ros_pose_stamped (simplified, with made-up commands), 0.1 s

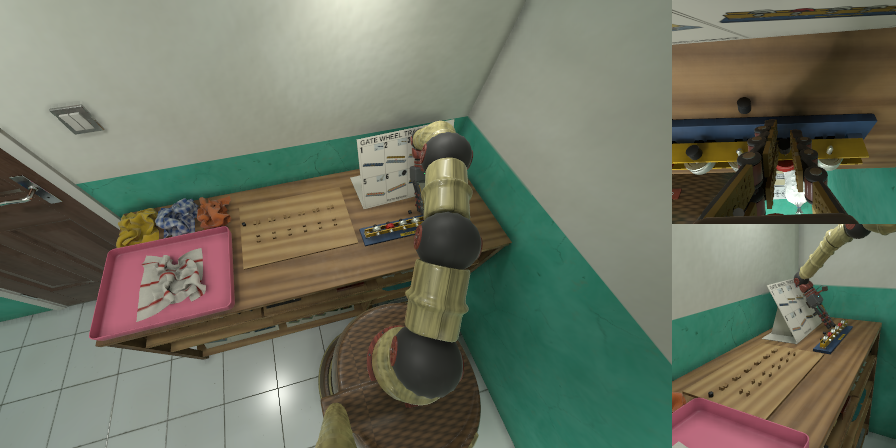R 553 -340 49, -60 0 -80, 1 -100 0, 14. Base. Camera 47 170 934, 50 -13 -86, -25 -97 0
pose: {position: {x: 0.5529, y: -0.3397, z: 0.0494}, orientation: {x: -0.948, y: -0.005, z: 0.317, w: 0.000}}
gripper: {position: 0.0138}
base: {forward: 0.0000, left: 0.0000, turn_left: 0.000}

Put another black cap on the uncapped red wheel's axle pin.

pose: {position: {x: 0.5522, y: -0.3401, z: 0.0493}, orientation: {x: -0.948, y: -0.005, z: 0.317, w: 0.000}}
gripper: {position: 0.0107}
base: {forward: 0.0000, left: -0.0001, turn_left: 0.000}
